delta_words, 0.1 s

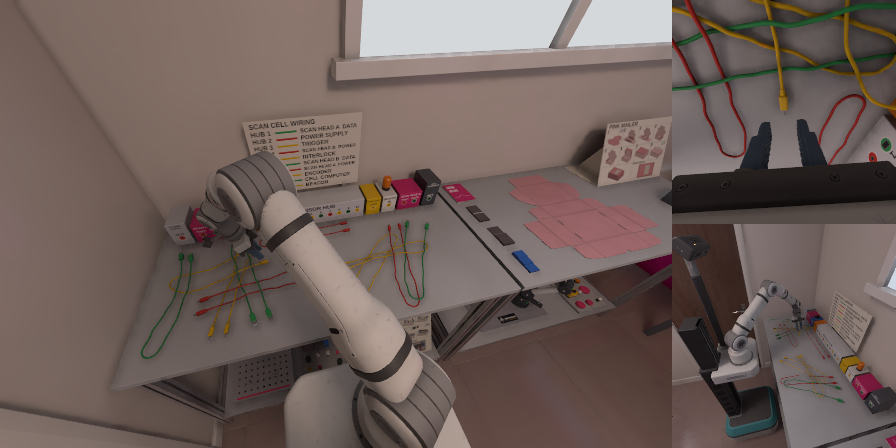R -270 655 530, 31 94 15, -42 -1 91, 28. Base. Camera 727, 0 70 72, 100 0 0

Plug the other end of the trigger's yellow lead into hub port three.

R down 6 near 2 cw 1 B500500500
